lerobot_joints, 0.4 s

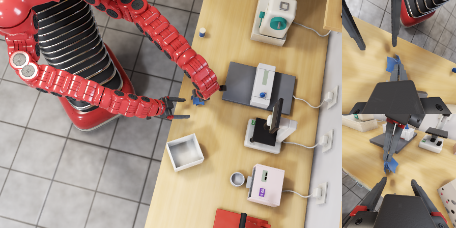R joints 27 28 -35 -3 39 -11 -57, 646 279 45, 25 77 -59, 95 -30 0, 70. L joints 36 34 -14 -1 -1 -37 -117, 628 359 70, -25 7 -96, -92 29 26, 2. Torso joints 566. Camera 1081 -95 1657, -26 18 -95, 52 86 2
{"right_j1.pos": 26.6, "right_j2.pos": 28.3, "right_j3.pos": -34.8, "right_j4.pos": -3.2, "right_j5.pos": 39.4, "right_j6.pos": -10.9, "right_j7.pos": -57.0, "right_grip.pos": 88, "left_j1.pos": 35.8, "left_j2.pos": 33.8, "left_j3.pos": -13.8, "left_j4.pos": -1.0, "left_j5.pos": -1.4, "left_j6.pos": -36.5, "left_j7.pos": -117.1, "left_grip.pos": 3, "t1.pos": 565.9}

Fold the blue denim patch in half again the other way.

{"right_j1.pos": 26.8, "right_j2.pos": 28.4, "right_j3.pos": -35.0, "right_j4.pos": -3.2, "right_j5.pos": 39.6, "right_j6.pos": -11.0, "right_j7.pos": -56.7, "right_grip.pos": 88, "left_j1.pos": 48.0, "left_j2.pos": 36.8, "left_j3.pos": -21.4, "left_j4.pos": -4.4, "left_j5.pos": 11.3, "left_j6.pos": -30.8, "left_j7.pos": -115.0, "left_grip.pos": 0, "t1.pos": 564.5}
